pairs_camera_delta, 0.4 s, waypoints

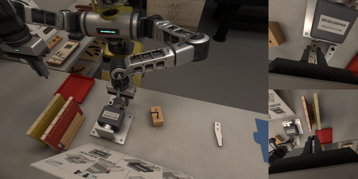R -302 -56 495, 4 63 78, -97 -17 19, 9. L -47 58 687, 5 63 78, -95 -20 22, 23. Base. Camera 638, -4 -63 -77

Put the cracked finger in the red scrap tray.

R: position x=+0 y=-1 z=+0 grip=-9 | L: position x=-40 y=-32 z=-12 rotation rx=-0.5 ry=-4.8 rz=-5.6 grip=-10 | base forward=+0 left=+0 turn_left=+0.0
